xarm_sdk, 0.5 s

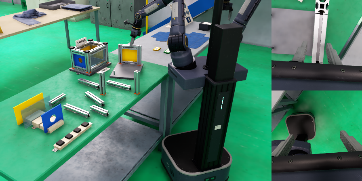R 333 -296 351, 0 0 -100, 0 -100 0, 110. L 452 394 192, 13 24 -96, 88 -47 0, 44. Base. Camera -1457 961 888, 83 -26 -49, -30 -95 0
right.set_servo_cartesian([333.3, -296.3, 350.7, -179.9, 0.1, 0.0])
right.set_gripper_position(850)
left.set_servo_cartesian([451.6, 393.8, 192.0, -179.9, -16.0, 61.8])
left.set_gripper_position(342)
base.move(0.0, 0.0, 0.0)

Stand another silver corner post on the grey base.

right.set_servo_cartesian([333.1, -296.1, 350.8, -180.0, 0.1, 0.0])
left.set_servo_cartesian([350.4, 416.8, 206.9, -179.8, -12.6, 56.1])
left.set_gripper_position(421)
